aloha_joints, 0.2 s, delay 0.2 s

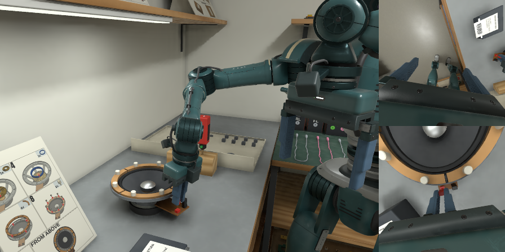R joints 76 47 -95 97 71 -80 124, 476 -253 86, 5 -14 -99, -94 -33 -1, 12. L joints 101 32 -84 96 -79 101 -115, 457 120 335, 0 0 -100, 0 -100 0, 110. Torso joints 469. Base. Camera 852 353 524, -53 -79 -30, -83 55 2
[1.770, 0.566, -1.458, 1.678, -1.377, 1.769, -2.001, 1.00, 1.331, 0.815, -1.664, 1.687, 1.242, -1.403, 2.168, 0.11, 0.469, 0.000, 0.000, 0.000]

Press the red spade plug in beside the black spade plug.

[1.770, 0.566, -1.458, 1.678, -1.377, 1.769, -2.001, 1.00, 1.317, 0.813, -1.667, 1.679, 1.231, -1.389, 2.167, 0.00, 0.469, 0.000, 0.000, 0.000]
